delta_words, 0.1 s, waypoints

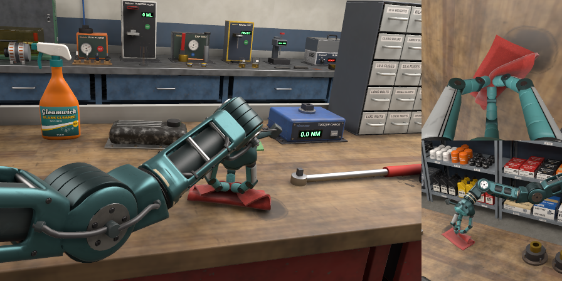R 63 349 716, 3 91 40, -7 41 -91, 5, tips 0 -11 149, 9 5 148, -9 5 147. Camera 1288, 2 33 94, 100 -6 0

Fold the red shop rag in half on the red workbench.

R away 1 tipaway 0 close 5t500508496i488493493m513493493
